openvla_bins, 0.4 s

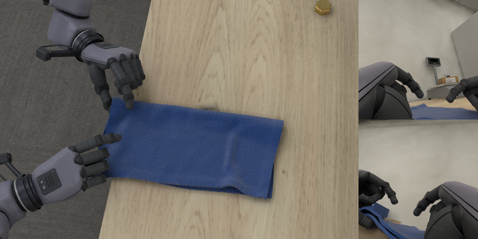R -125 55 1050, 78 -22 59, 48 -41 -78, 37, tips 15 10 125, 24 82 125, 5 43 74, -11 40 66, -27 38 60. L -101 -24 1075, 34 94 -7, -59 27 76, 32, tips 15 -14 125, 23 -78 126, 5 -44 74, -11 -40 66, -27 -38 60. Base. Camera 918, -2 -54 -84

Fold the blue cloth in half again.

132 128 122 133 115 121 88 128 128 128 128 127 128 128 128 128 128 128 128 128 128 128 128 128 128 128 128 128 83 128 128 128 128 128 128 128 128 128 128 128 128 128 128 128 128 128 128
